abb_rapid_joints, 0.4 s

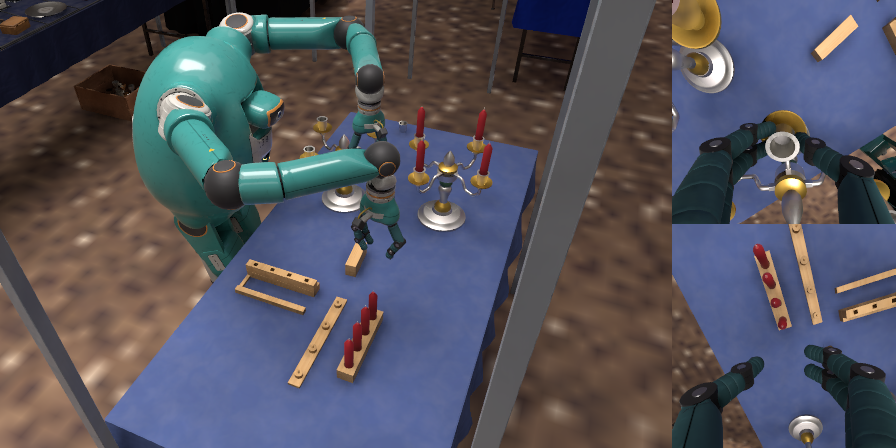R joints 77 77 -61 82 -85 94 52, 498 -412 1011, 0 0 -100, -87 49 0, 43, tips 0 -31 145, 12 30 147, -12 30 146. L joints 96 29 -72 88 -88 91 -69, 435 -29 985, 0 0 -100, -84 -54 1, 19, tips 0 19 145, 12 -17 146, -12 -18 146. Torso joints 486. Base. Camera 550 -1329 1883, -12 74 -66, 99 14 -2
T_ROB_R: MoveAbsJ [77.2,77.1,-61.1,82.2,-85.5,93.6,52.4], vmax, fine, tool0;
T_ROB_R: g_MoveTo 43.3;
T_ROB_R: Set_thumb [0.0,-30.5,145.5];
T_ROB_R: Set_index [11.5,30.0,146.6];
T_ROB_R: Set_middle [-11.5,29.8,146.3];
T_ROB_L: MoveAbsJ [96.3,28.6,-72.2,87.6,-87.6,90.8,-68.9], vmax, fine, tool0;
T_ROB_L: g_MoveTo 18.8;
T_ROB_L: Set_thumb [0.0,18.6,145.1];
T_ROB_L: Set_index [11.5,-16.8,146.4];
T_ROB_L: Set_middle [-11.5,-17.8,146.5];
Set_torso [486.0];
Set_base [0.0,0.0,0.0];

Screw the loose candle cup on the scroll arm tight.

T_ROB_R: g_MoveTo 44.1;
T_ROB_R: Set_thumb [0.0,-30.2,145.3];
T_ROB_R: Set_index [11.5,30.7,146.7];
T_ROB_R: Set_middle [-11.5,29.9,146.2];
T_ROB_L: MoveAbsJ [95.8,28.7,-71.6,88.0,-88.0,91.5,-119.2], vmax, fine, tool0;
T_ROB_L: g_MoveTo 4.0;
T_ROB_L: Set_thumb [0.0,-11.9,128.6];
T_ROB_L: Set_index [11.5,8.1,135.4];
T_ROB_L: Set_middle [-11.5,6.2,135.6];
Set_base [0.0,-0.2,0.0];
